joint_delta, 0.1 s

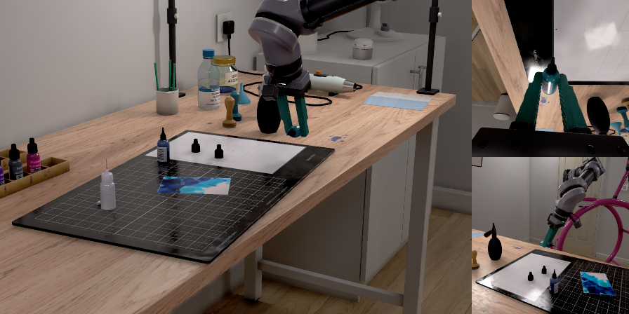R joints -90 87 -54 49 12 81 81, 541 562 827, 31 -29 -90, 70 71 1, 24. Camera -915 1070 1249, 92 -24 -30, -25 -97 1

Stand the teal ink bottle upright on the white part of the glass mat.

R507461524562584427486496
